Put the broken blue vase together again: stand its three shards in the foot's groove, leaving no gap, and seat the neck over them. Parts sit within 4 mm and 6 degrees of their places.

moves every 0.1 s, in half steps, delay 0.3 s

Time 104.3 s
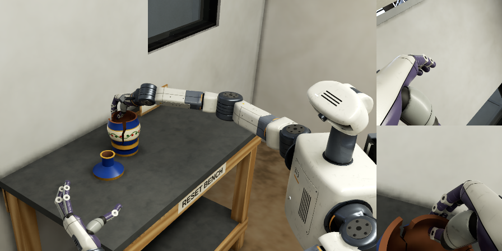C529 R434721658464593512441468574010t515532624i525555625m506559625r490543556l478542551e549688622 L450674464525462589591541493096t516522617i521384618m504383619r487383616l472386595e539721424

R503500497l500500503
R501498497r499500504l500500503
R501496497t500498500i500502500m500502500r500500502l500500502
Rr500500502
R500496500t500495500i500505500m500506500r500500502l501500501
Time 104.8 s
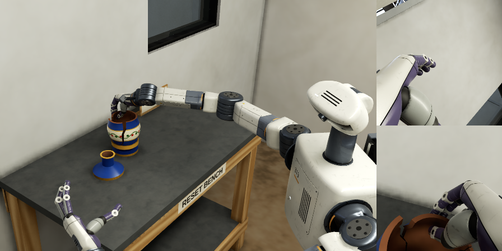C529 R435721658464593512441468574011t515534624i524560625m506559625r490540563l478540557e549688623 L450674464525462589591541493096t516522617i521384618m504383619r487383616l472386595e539721424

R500490500r500500502l501500501
R501482497t500496500i500504500m500504500
R503468497m500502500l500499501
R504456499
R507436497
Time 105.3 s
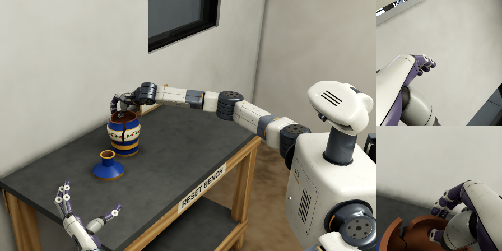C529 R435719658464593512441468574020t515529624i524564625m506565625r490541566l479540559e549687623 L450674464525462589591541493096t516522617i521384618m504383619r487383616l472386595e539721424

R508424493
R509432490
R509456490
R506480493
R501494497
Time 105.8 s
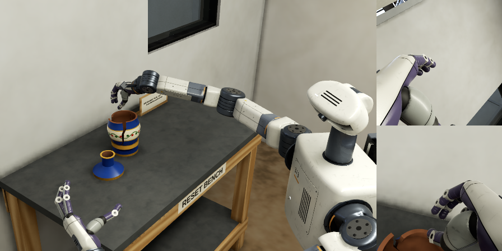C529 R436705657464593512441468574023t515528624i524566625m506566625r490541566l478539560e550684623 L450674464525462589591541493096t516522617i521384618m504383619r487383616l472386595e539721424

hold
hold
hold
R493496477497506503500t500488500i500512500m500511500
R487492451491510506500t500476500i500524500m500523500
R484496422488516507500t500475500i500525500m500525500
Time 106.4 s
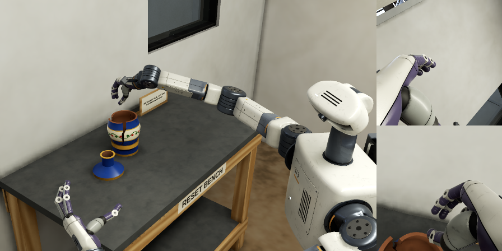C529 R437701655465593512441468574023t515528624i524566625m506566625r490541566l478539560e550682624 L450674464525462589591541493096t516522617i521384618m504383619r487383616l472386595e539721424

R489504408484522509500
R498518404480524510500
R506528407478526511500
R514538412479528513500
R518546417481528512500
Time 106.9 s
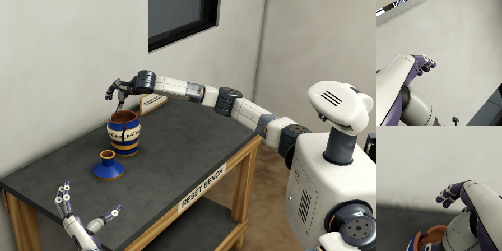C529 R434700639460591508454472584076t515502625i524593625m506593625r490541566l478539560e547683621 L450674464525461589591541493096t516522617i521384618m504383619r487383616l472386595e539721424

R524554426478526511500
R526556436478526511500
R525560449478526511500
R522562459480526510500
R514554471482522509500
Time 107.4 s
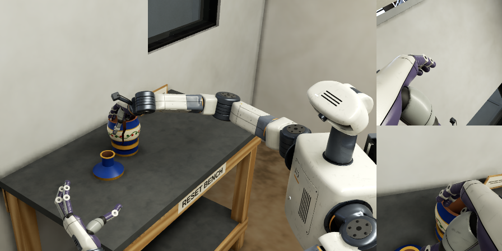C529 R439711618451587503478485596078t515500625i524593625m506593625r490541566l478539560e545687620 L450674464525462589591541493096t516522617i521384618m504383619r487383616l472386595e539721424

R509544479485518506500
R502536488489512504500
R498528494494506502500
R497518499
hold
